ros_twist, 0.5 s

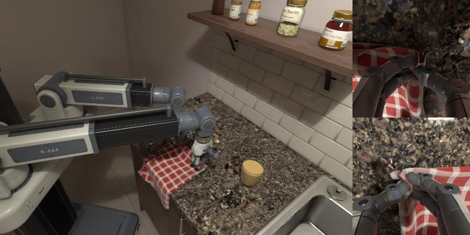R 649 119 39, 3 2 -100, -66 -75 -3, 0, tips 0 -11 145, 12 1 146, -12 1 146. L 532 234 42, 2 1 -100, 74 67 2, 0, tips 0 9 144, 12 -2 145, -12 -2 146. Camera 646 -485 744, -14 78 -61, 98 19 2

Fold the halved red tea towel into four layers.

right_twist: {linear: {x: 0.041, y: 0.022, z: 0.150}, angular: {x: 0.15, y: -0.19, z: 0.00}}
right_gripper: {position: 0.001}
right_thumb: {thumb_x: 0.000, thumb_y: 0.000, thumb_z: 0.000}
right_index: {index_x: 0.000, index_y: 0.000, index_z: 0.000}
right_middle: {middle_x: 0.000, middle_y: 0.000, middle_z: 0.000}
left_twist: {linear: {x: 0.043, y: 0.027, z: 0.146}, angular: {x: 0.11, y: -0.11, z: 0.00}}
left_gripper: {position: 0.000}
left_thumb: {thumb_x: 0.000, thumb_y: 0.000, thumb_z: 0.000}
left_index: {index_x: 0.000, index_y: 0.000, index_z: 0.000}
left_middle: {middle_x: 0.000, middle_y: 0.000, middle_z: 0.000}
